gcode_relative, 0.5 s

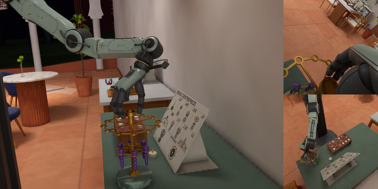R 530 -434 291, 0 0 -100, -94 -34 0, 55, tips 19 19 149, 31 93 150, 8 93 150, -13 49 79. Camera 400 -1418 594, 17 96 -23, 98 -19 -5

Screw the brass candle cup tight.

G91 G1 X0.1 Y0.0 Z-0.4 A0.1 B0.0 C17.9 S55.0
